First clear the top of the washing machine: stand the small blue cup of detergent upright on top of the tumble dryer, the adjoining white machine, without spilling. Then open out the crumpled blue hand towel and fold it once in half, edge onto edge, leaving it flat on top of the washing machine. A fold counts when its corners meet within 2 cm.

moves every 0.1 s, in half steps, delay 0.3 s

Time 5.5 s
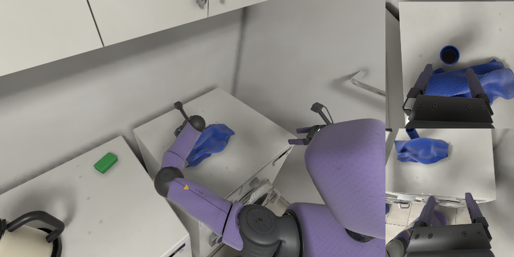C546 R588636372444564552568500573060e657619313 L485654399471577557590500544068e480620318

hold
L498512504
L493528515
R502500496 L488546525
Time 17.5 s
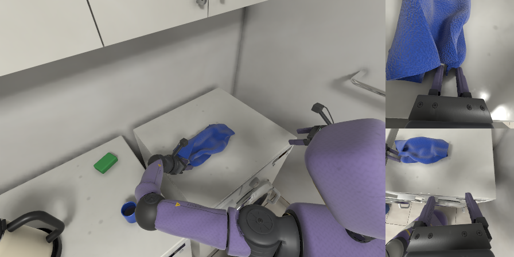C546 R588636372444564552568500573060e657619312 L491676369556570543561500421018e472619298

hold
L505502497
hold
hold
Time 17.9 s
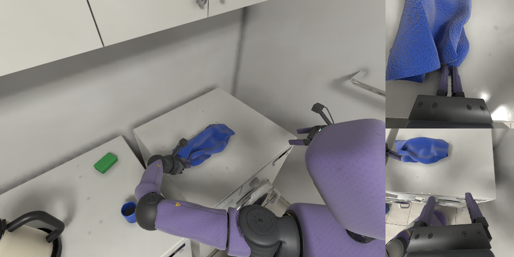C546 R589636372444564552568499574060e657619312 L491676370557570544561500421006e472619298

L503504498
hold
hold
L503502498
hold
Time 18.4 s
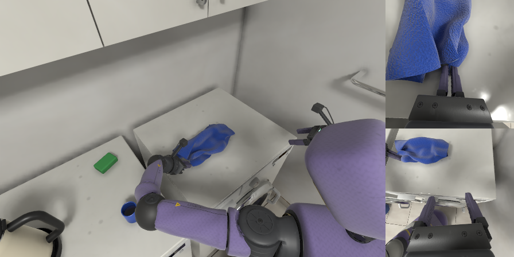C546 R588636372444564552568499574060e657619312 L491676370557570544561500421006e472619298

L503504498
hold
hold
L503502498
hold
L503504498
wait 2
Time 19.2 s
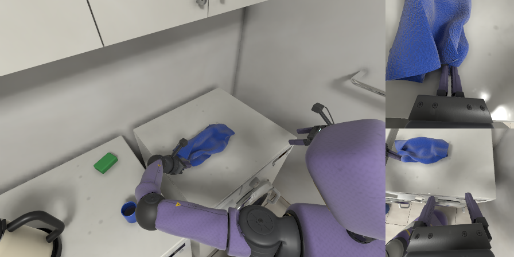C546 R588636372444564552568500573060e657619312 L491676370557570544561500421006e472619298

hold
L503502498
hold
L503504498
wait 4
L503502498
hold
L503504498
hold
hold
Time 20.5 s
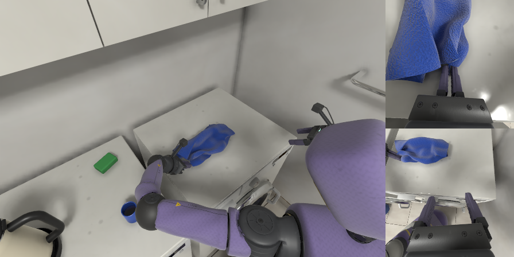C546 R588636372444564552568500574060e657619312 L491676370557570544561500421006e472619298

hold
hold
hold
L503502498
hold
L503504498
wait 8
L503502498
hold
hold
L508488490500496500500
L515470483502492499500
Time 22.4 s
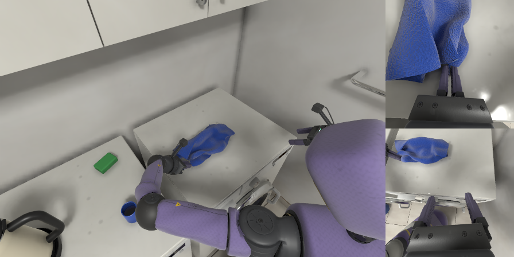C546 R588636372444564552568500574060e657619312 L491676370557570544561500421006e472619298

L521440474503488498500
L529418468504486495495
L538408471504482495500
L546404483504478495500
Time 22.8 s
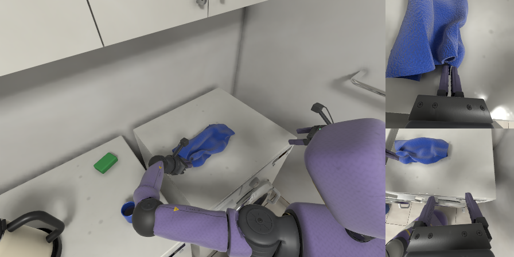C546 R588636372444564552568500574060e657619312 L493671367555569546564500423005e471618294

L554404497504478495500
L561406507505478497500
L563406510505476497500e499494516
L562404508504476495500e499504537
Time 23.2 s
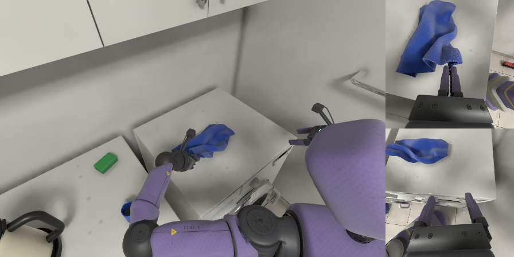C546 R588636372444564552568500574060e657619312 L501651363549566556575500434003e471613281

L562404508505476497500
L563406510505476497500
L566408515505476497500
L569414518508474497500
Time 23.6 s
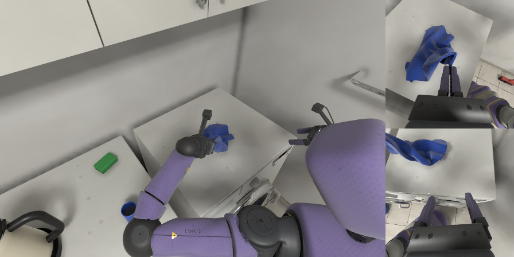C546 R588636372444564552568499573060e657619312 L516628365538564567587500450003e470612286

L574420527514470495500
L576428530515470494500
L568444524512476496500e571468599
L549466515509484499500
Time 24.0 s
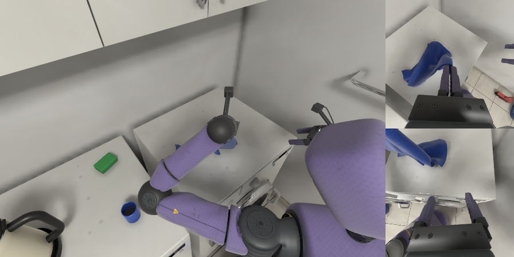C546 R588636372444564552568499573060e657619312 L529611368527560575594500466003e474612304

L511508495498502501500
L476548475488518504500
R489502491 L449568465482524505500
R481508484 L436576457477526506500
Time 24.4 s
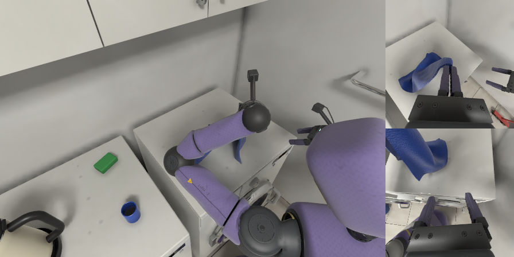C546 R589636372444564552568500573060e657619312 L541602373517554582598500479003e487607325

R469516473 L428570452477522506500
R458524464499500498500 L424562450480516506500
R454526461 L420560451481512508500
R456526465499500498500 L417562453482510510500e495490401
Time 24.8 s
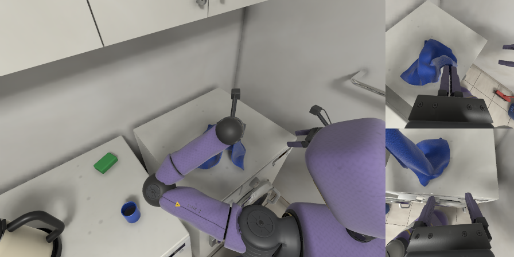C546 R586638370444564552568499573060e657619312 L529618366528565570593500462003e476613309

R461526476 L419564456486510507500e505496419
R468524488497500499500 L422568461487510506500
R476520497 L426570466488510508500
R482518503499500498500 L432566472491510508500
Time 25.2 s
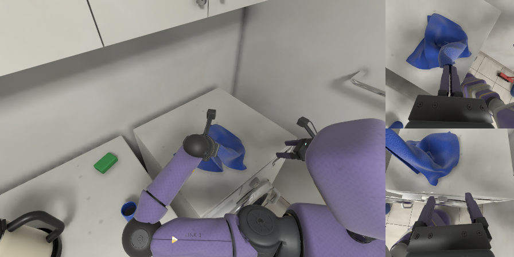C546 R575644363445565552568499573060e653622316 L511632356531575558589499454003e471610282

R487514502 L448550478495508506500
R491508501 L467532484495506503500
L486514490
hold
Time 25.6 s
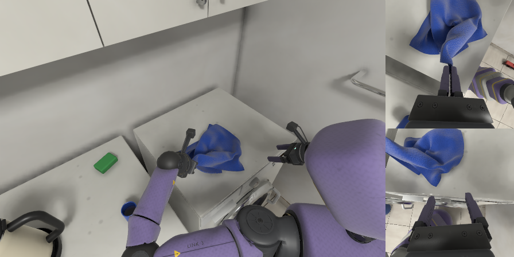C546 R570648363446567551568499573060e648625320 L494647349531580551585499448003e473610270

hold
hold
hold
R489510498
R476522497500500500497
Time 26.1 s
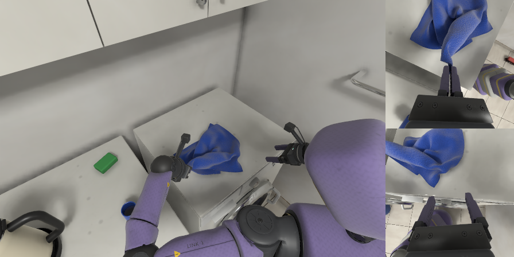C546 R569649363446567551568499573060e647626321 L491650348531582549584499447003e473610269

R463536499
R454544500
R451548500500502500500
R450550498e450530515
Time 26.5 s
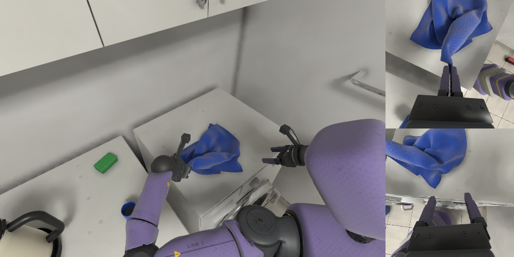C546 R565653363446567551568499573057e645628322 L491650348531582549584499446003e473610269

R450550498e449528511
R451548500e449530506
R454546500
R462540502501502502500
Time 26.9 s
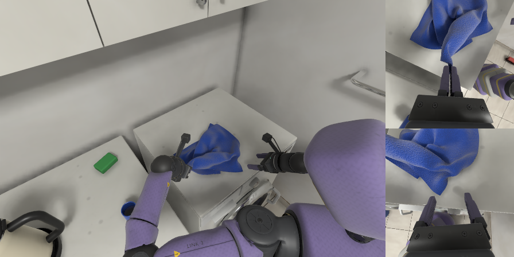C546 R552666364446567551569499573057e632636327 L491650348531582549584499447003e473610269

R475528503
R488516504
R498508501
hold
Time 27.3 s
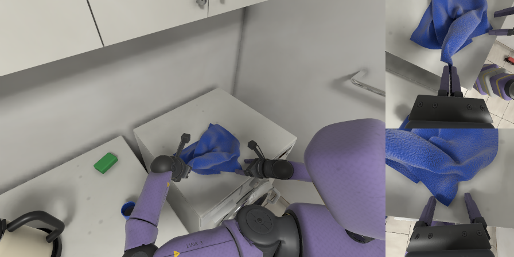C546 R544674365446567552569500572057e624641327 L491650348531582549584499446003e473610269

hold
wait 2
R502500499500500500460
R502500499499500498460
R502500499499500498460
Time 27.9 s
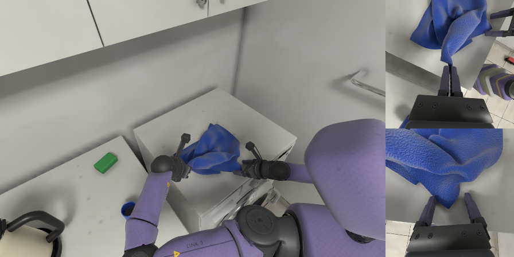C546 R543676366446566552569500572057e622643326 L491650348531582549584499446003e473610269

R501500497502500499460 L501500497
R501500497502500499490
R502502499500500500494
R503502501500500500495
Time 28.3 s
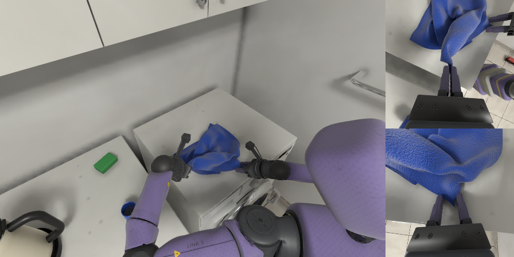C546 R542676366446567552569499572013e622642327 L491650348531582549584499446003e473610269

hold
hold
hold
hold
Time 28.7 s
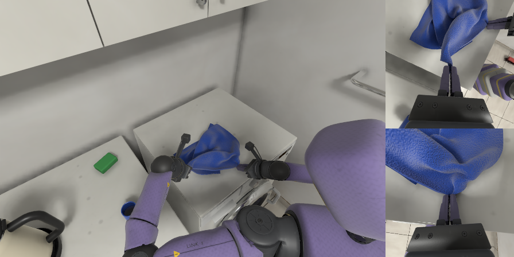C546 R542676366446567551569499573002e622643327 L491650348531582549584499446003e473610269

hold
R503500501
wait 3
R499484498501502502500 L494490509504500499500
R493462500505504504500 L485480525509500496500
R484432499507506507500 L473468545516500491500
R479406498508510509500 L462458561521500488500
R476392500510510510500 L455450572524500486500
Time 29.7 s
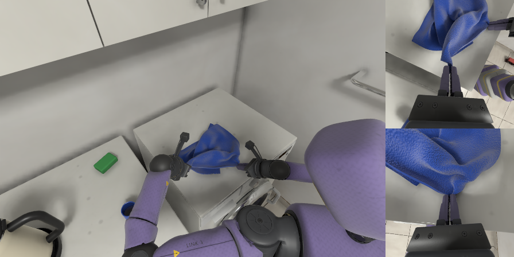C546 R542672366446566553570499571002e622641327 L490648351533580551584500446003e472610270

R474388501511510509500e466452521 L453448576527500486500
R474386501511510509500e462444519 L453446576527498486500
R474384498512510511500 L454442571527498486500
R478384493512508511500 L463430552525496487500
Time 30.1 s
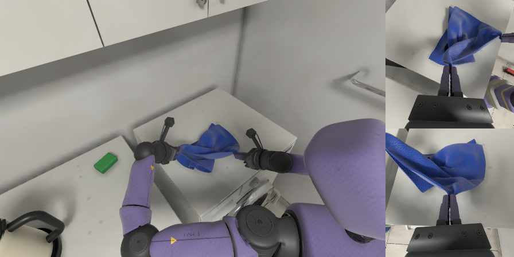C546 R537653367446559560574499567002e618636330 L481640365540568561584499446003e471613278

R484386487510506510500 L472418529522492490500
R490384478510504510500 L482402503517488493500
R495384472511502509500 L491390484515484494500
R497384471511502509500 L495386475514482495500
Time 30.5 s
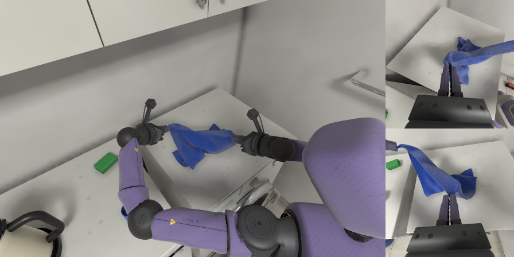C546 R531627366447550568579499562002e610624333 L472626379546551573585499447003e471614292

R497386471510502508500 L493386473512484496500
R498386472510500508500 L493386473512484496500
R498386472511500509500e488422479 L493384473514482495500
R497386471511500509500e490414471 L496384473514482495500
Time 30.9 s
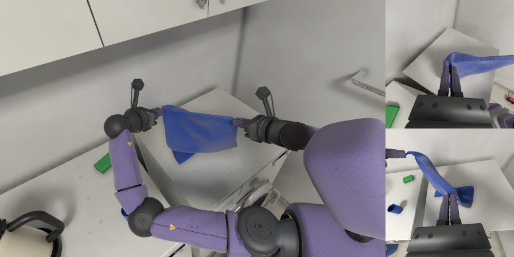C546 R529602361445541573580500560002e605611333 L469602376539541582590501457003e471613293

R498386470511500509500e484426467 L495384472514482495500e520456547
R500388471511500509500e487428460 L493388473512482496500
R499398474510500508500e486436459 L495396475511482498500
R502422479507500507500 L498422480509486499500
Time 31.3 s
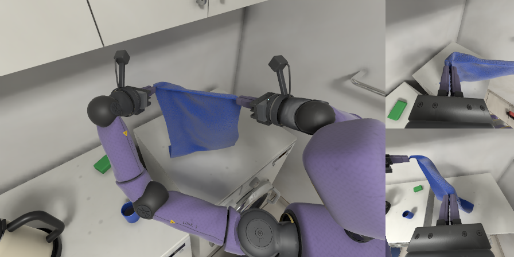C546 R527577355443532575579499561002e601593329 L468577370531532590594500467003e473608301

R503448486506502505500 L498450487506490498500
R503474493 L498474494
hold
L502498499501496502500
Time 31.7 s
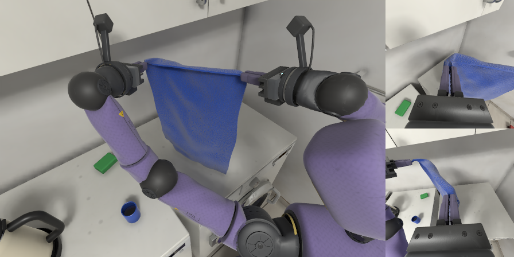C546 R526557350441525577579500561002e599580321 L466558365524525594597500476003e479595307

R506498498
R506498498500500500500
L501498497
R506498498
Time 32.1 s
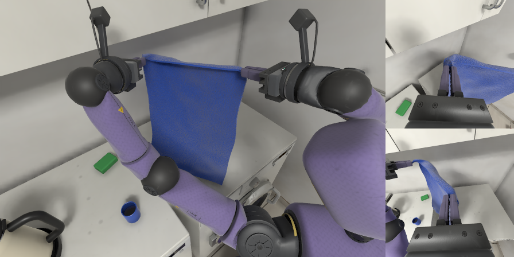C546 R526556350441524577580500561002e598579319 L466556365522524594597500477003e480593307

hold
hold
hold
hold
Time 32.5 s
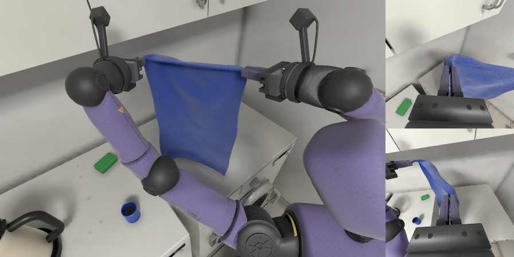C546 R526555350441524577579499561002e598579319 L466556365522524594597500477003e480593307

hold
hold
hold
hold
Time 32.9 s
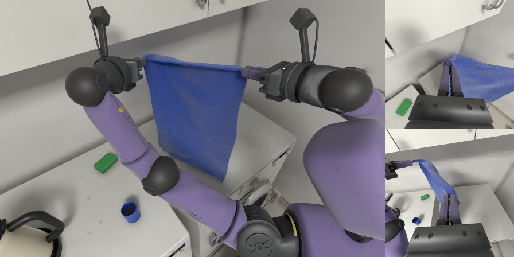C546 R526555350441524577579499561002e598579319 L466556365522524594597500477003e480593307

hold
hold
hold
hold
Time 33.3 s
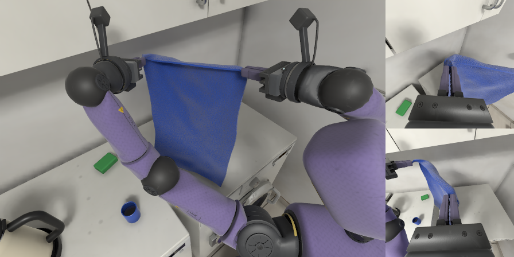C546 R526555350441524577579499561002e598579319 L466556365522524594597500477003e480593307

hold
hold
hold
hold
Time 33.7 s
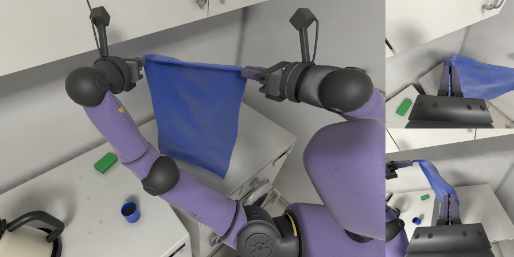C546 R526555350441524577579499561002e598579319 L466556365522524594597500477003e480593307

hold
hold
hold
hold
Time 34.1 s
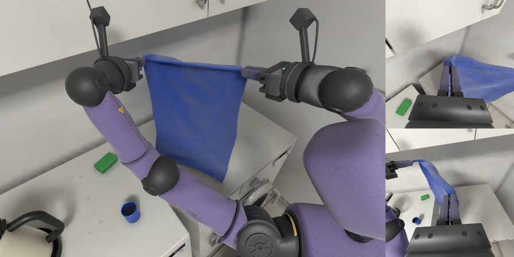C546 R526555350441524577579499561002e598579319 L466556365522524594597500477003e480593307

hold
hold
hold
hold
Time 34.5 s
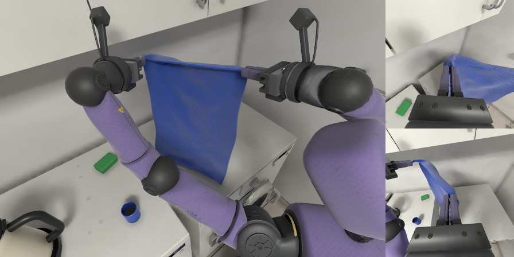C546 R526555350441524577579499561002e598579319 L466556365522524594597500477003e480593307

hold
hold
hold
hold
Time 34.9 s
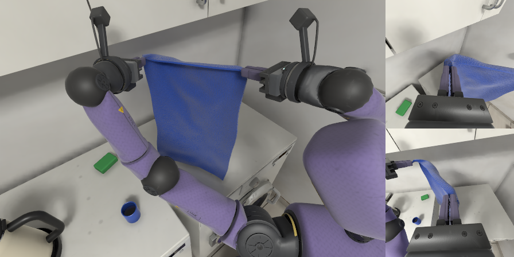C546 R526555350441524577579499561002e598579319 L466556365522524594597500477003e480593307

hold
hold
hold
hold
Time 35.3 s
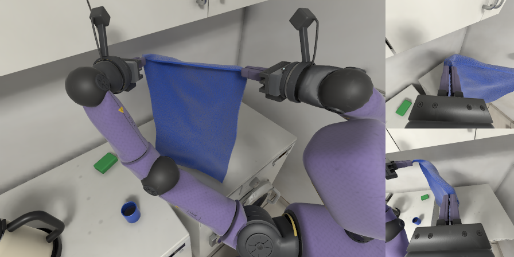C546 R526555350441524577579499561002e598579319 L466556365522524594597500477003e480593307

hold
hold
hold
hold
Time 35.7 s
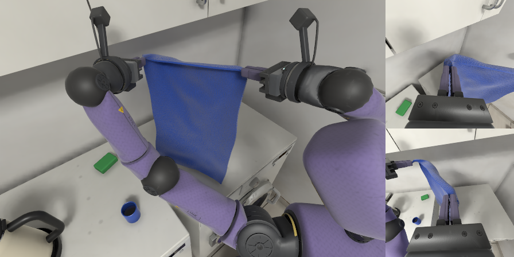C546 R526555350441524577579499561002e598579319 L466556365522524594597500477003e480593307

hold
hold
hold
hold
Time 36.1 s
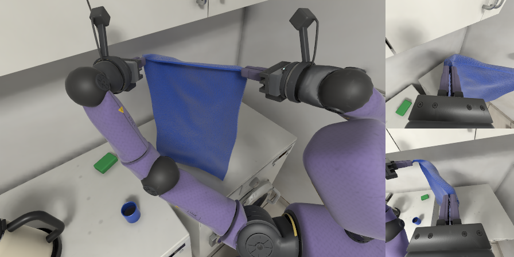C546 R526555350441524577579499561002e598579319 L466556365522524594597500477003e480593307

hold
hold
hold
hold
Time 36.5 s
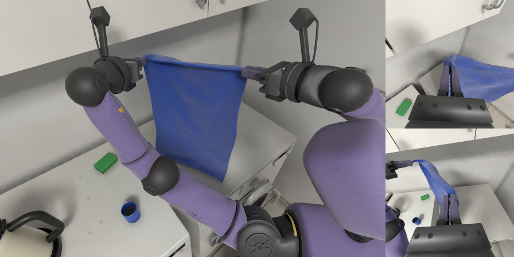C546 R526555350441524577579499561002e598579319 L466556365522524594597500477003e480593307

hold
hold
hold
hold
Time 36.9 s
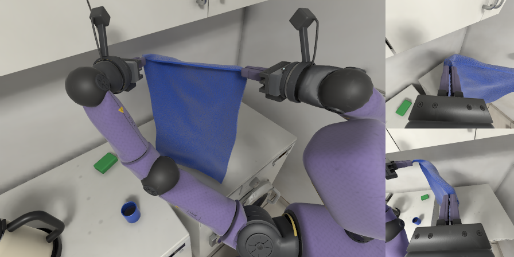C546 R526555350441524577579499561002e598579319 L466556365522524594597500477003e480593307

R508502512501502502500 L504500512500492500500
R511506526501504502500 L507504527503486501500
R519512548501508502500 L511508548503476501500
R522520567501512502500 L515510565503468501500
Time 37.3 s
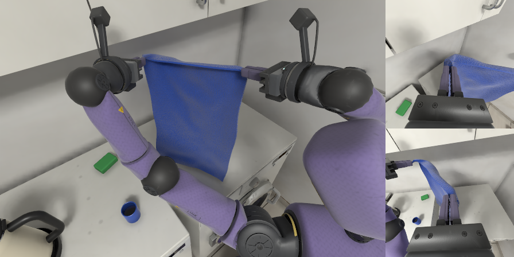C546 R526556351441524577579499561002e598579319 L466556366520524595598499479003e480593308

R523526576501512502500 L518518575501468502500
R525534578503512501500 L519526577501470502500
R526544579503510501500 L519538577503476501500
R526552579501510502500 L519550577503482501500
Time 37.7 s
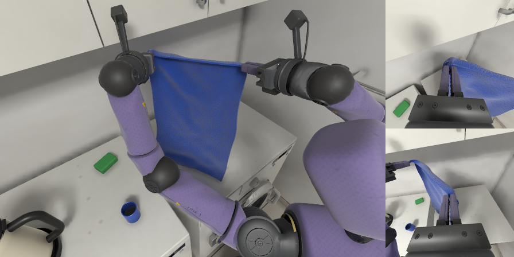C546 R529559362445523580583500556002e599582322 L469558378504523597600499496003e480597310

R525560578500512500500 L519560577500484500500
R523564576500512500500 L519564574500484500500
R524568573500512500500 L520566571498484501500
R524570571499512498500 L519570570498486501500
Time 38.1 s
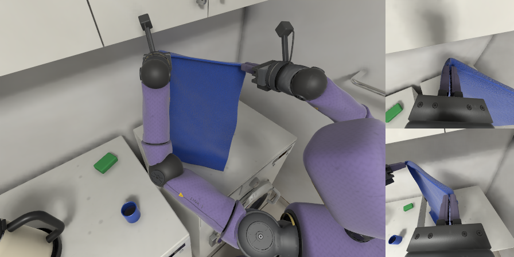C546 R534569380451522584587500550002e602589327 L473567396488522597599499512003e481601315

R523572569499512498500 L518572568500486500500
R522576567499512498500e489532505 L517574564498486501500
R523580565 L516576562498488501500
R524580559500506500500 L516578559500490500500
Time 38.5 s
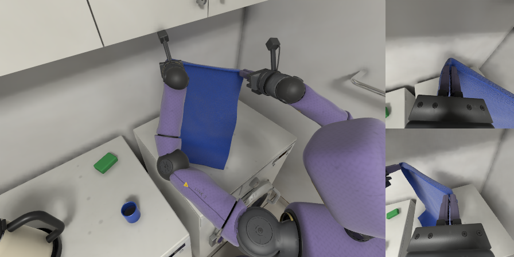C546 R538584397458523588590500543003e602598330 L477582412478523595597499523003e484605322

R523580557 L517578556500492500500
R521574551 L514574551501492502500
R518558536 L511558536
R515538521 L508538519498496501500
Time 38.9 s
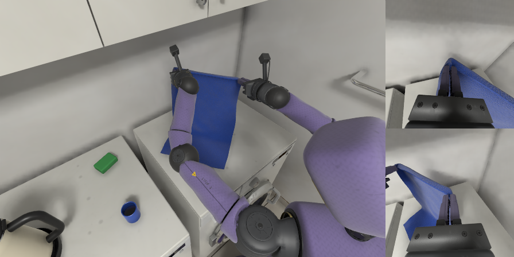C546 R541601412463524590592500539003e600605332 L481599427471524593595499530003e491610330

R513520505 L505518504498496501500
hold
L503500493
hold
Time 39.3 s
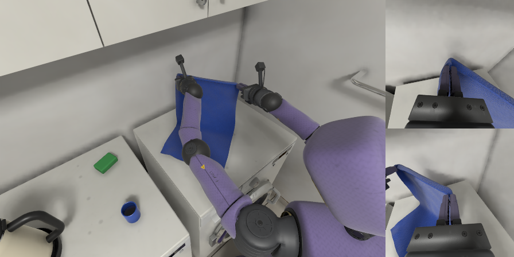C546 R543612421463524590592500539003e591610330 L482610435468524592595500533003e500613336

hold
hold
hold
hold
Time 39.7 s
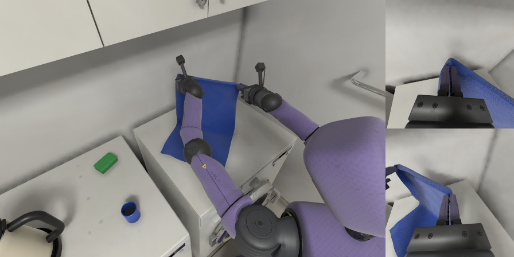C546 R543612421463524590592500538003e591610330 L483610436468524592594500533003e500613336

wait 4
R505514479497500499500 L498512487500502500500
R502528467496498498500 L494530480496508498500
R495548450492496496500 L485552471492516498500
R488566437487494495500 L479570463489522498500
R483574429485492493500 L477578453486524497500
R482576425484490491500 L477578443484526499500
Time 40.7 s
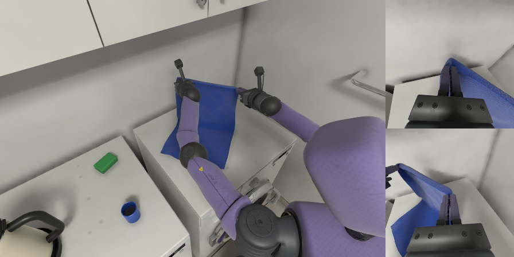C546 R541618415461527588592500540003e599614333 L481617433475527593597500526003e494616333

R483574422484490491500 L477574431483526500500
R483572419483490490500e512528499 L477570424480524499500
R480572419482492491500e503524498 L477570421480526499500
R482574420482494491500 L479570420481526501500
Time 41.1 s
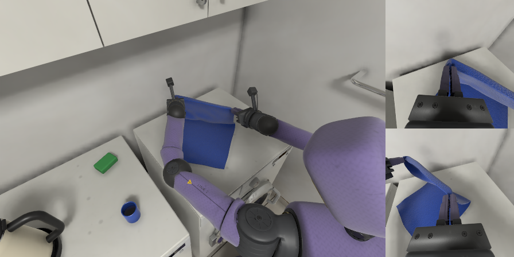C546 R536632402457536583589500546003e604621333 L476632424492537593600500509003e486621325

R482574425483498490500 L480572422482526503500
R482578428483504490500 L482572428482528503500
R484578431483510490500e468524488 L483572434483528504500
R487572439484512491500e466512489 L485568440485526503500
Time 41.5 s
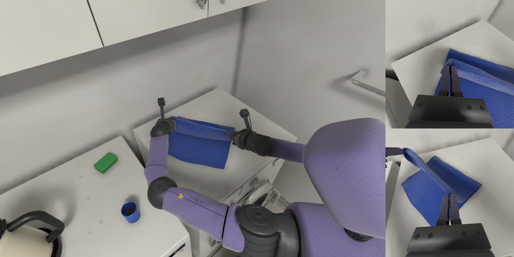C546 R531647385456549575586500551002e606628333 L470648407509549586599500490003e477622311

R491554455488508494500 L489552452489520502500
R496534469492506496500 L494534467492514503500
R500514483 L499516481
R503502493
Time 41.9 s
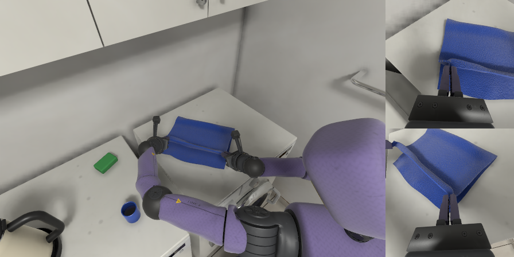C546 R526664372464560572589500545002e600633331 L466664394524559577596499470003e474623305

hold
hold
L502498496
R504494499 L503496498
R505484507503498501500 L505484504503498501500
